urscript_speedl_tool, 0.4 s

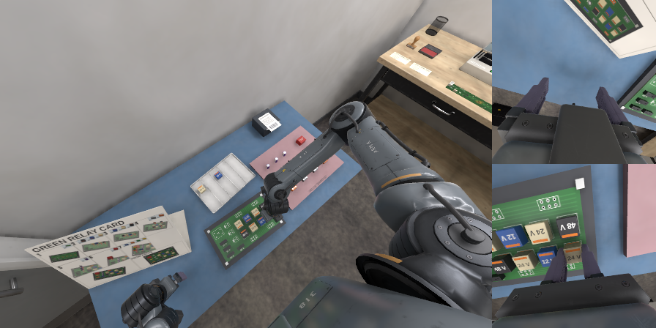R 111 840 147, 0 100 0, 82 0 57, 30. L -268 778 -124, 0 100 0, 68 0 74, 94. Base. Camera 1739, 0 90 44, 100 0 0

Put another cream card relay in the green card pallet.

speedl(in_tool([0.002, 0.000, 0.005, 0.00, 0.00, 0.00]), a=5) # right
rq_move(133) # right
speedl(in_tool([0.000, 0.000, 0.000, 0.00, 0.00, 0.00]), a=5) # left
rq_move(0) # left
set_base([0.000, 0.000, 0.000])
